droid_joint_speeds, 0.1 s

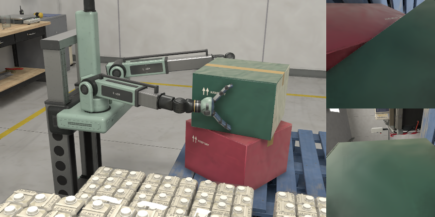R joints 17 88 89 95 -25 84, 780 -281 1016, 99 14 1, 1 0 -100, 126, tips 0 -102 126, 12 102 129, -12 102 129. L joints 12 97 245 48 -81 133, 790 139 951, 38 -67 -64, 67 -28 69, 126, tips 0 102 126, 12 -102 129, -12 -102 129. Torso joints 521. Camera 909 -1979 1627, -25 91 -35, 97 26 0

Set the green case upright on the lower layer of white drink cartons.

[-0.09, -0.04, -0.004, 0.29, 0.11, -0.09, 0.00, 0.000, 0.000, 0.000, 0.000, 0.000, 0.000, 0.000, 0.000, 0.000, -0.08, 0.03, 0.004, -0.08, -0.03, -0.08, 0.00, 0.000, 0.000, 0.000, 0.000, 0.000, 0.000, 0.000, 0.000, 0.000, 0.000]
